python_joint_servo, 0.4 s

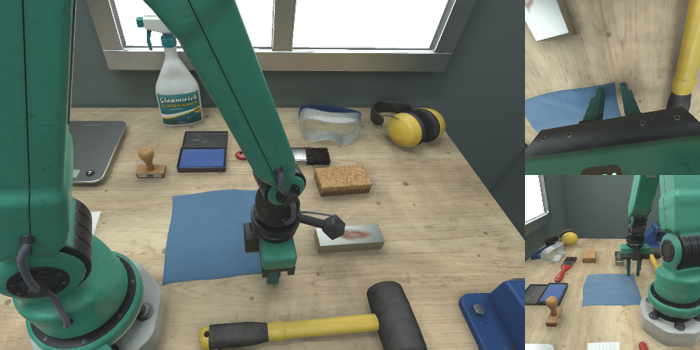R joints 27 15 144 21 14, 237 -120 13, 0 0 -100, -65 -76 0, 28. Camera 13 -289 514, 53 47 -70, 68 -74 3
arm.servo_j([0.471, 0.263, 2.513, 0.363, 0.243])
arm.gripper.move(0.028)

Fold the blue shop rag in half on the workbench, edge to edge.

arm.servo_j([0.451, 0.269, 2.511, 0.358, 0.263])
arm.gripper.move(0.025)
